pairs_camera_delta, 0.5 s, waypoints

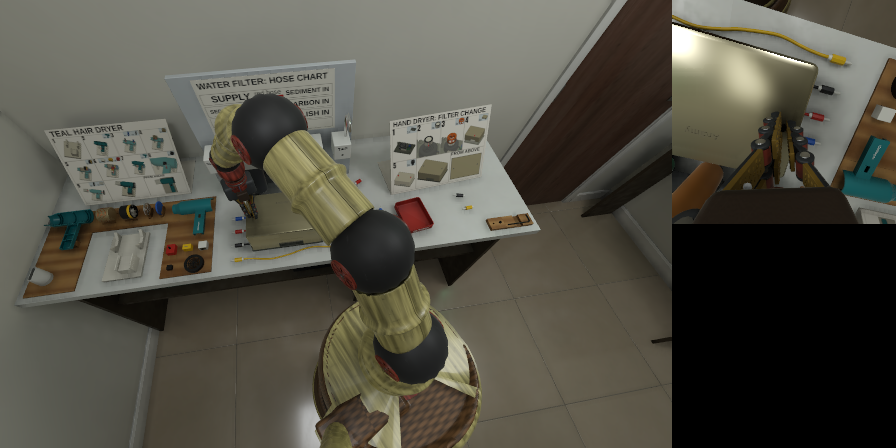R -303 -41 1023, -1 52 86, -90 38 -23, 6. Head -32 59. Camera 987, 1 -51 -86

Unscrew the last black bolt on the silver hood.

position x=+1 y=-1 z=+0 rotation rx=+0.0 ry=-0.8 rz=-1.5 grip=+16
